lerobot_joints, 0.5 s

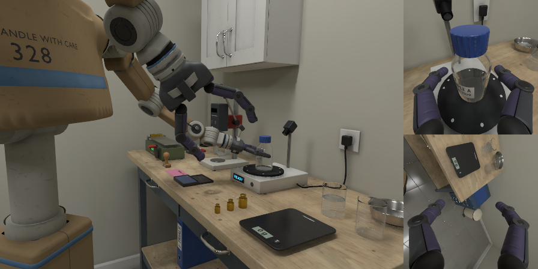R joints 85 17 -82 107 -64 -30 149, 451 11 306, 48 48 -74, 77 18 61, 99, tips 0 -58 146, 0 57 147. L joints 2 51 -19 57 15 6 154, 472 684 136, 90 33 -29, 35 -94 0, 90, tips 0 54 145, 0 -53 147. Torso joints 720. Camera 558 -469 380, -29 94 -15, 95 30 1
{"right_j1.pos": 85.5, "right_j2.pos": 17.0, "right_j3.pos": -82.1, "right_j4.pos": 106.7, "right_j5.pos": -63.7, "right_j6.pos": -30.3, "right_j7.pos": 149.1, "right_grip.pos": 79, "right_thumb_x.pos": 0.0, "right_thumb_y.pos": -58.5, "right_thumb_z.pos": 146.2, "right_index_x.pos": 0.0, "right_index_y.pos": 57.4, "right_index_z.pos": 146.9, "left_j1.pos": 1.5, "left_j2.pos": 51.3, "left_j3.pos": -18.7, "left_j4.pos": 56.6, "left_j5.pos": 14.9, "left_j6.pos": 5.5, "left_j7.pos": 153.6, "left_grip.pos": 71, "left_thumb_x.pos": 0.0, "left_thumb_y.pos": 53.9, "left_thumb_z.pos": 145.4, "left_index_x.pos": 0.0, "left_index_y.pos": -52.5, "left_index_z.pos": 146.7, "t1.pos": 720.4}

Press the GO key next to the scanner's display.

{"right_j1.pos": 85.5, "right_j2.pos": 17.0, "right_j3.pos": -82.1, "right_j4.pos": 106.7, "right_j5.pos": -63.8, "right_j6.pos": -30.2, "right_j7.pos": 149.0, "right_grip.pos": 79, "right_thumb_x.pos": 0.0, "right_thumb_y.pos": -58.9, "right_thumb_z.pos": 145.9, "right_index_x.pos": 0.0, "right_index_y.pos": 57.8, "right_index_z.pos": 146.9, "left_j1.pos": 1.9, "left_j2.pos": 51.2, "left_j3.pos": -18.8, "left_j4.pos": 56.4, "left_j5.pos": 14.6, "left_j6.pos": 5.4, "left_j7.pos": 153.4, "left_grip.pos": 70, "left_thumb_x.pos": 0.0, "left_thumb_y.pos": 53.0, "left_thumb_z.pos": 146.4, "left_index_x.pos": 0.0, "left_index_y.pos": -52.2, "left_index_z.pos": 146.2, "t1.pos": 720.4}
